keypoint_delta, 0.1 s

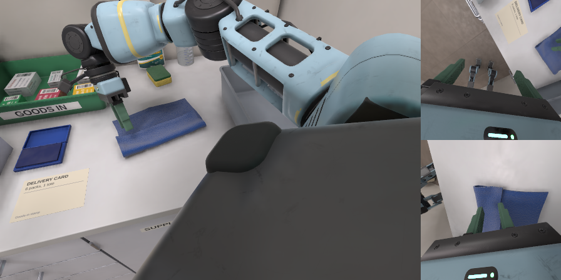R -227 392 400, 24 90 -36, -60 43 68, 32. L -305 177 103, 0 100 0, 50 0 86, 110. Camera 448, 0 75 66, 100 0 0

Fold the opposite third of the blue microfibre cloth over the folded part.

R514484515488508503494503511 L500499500
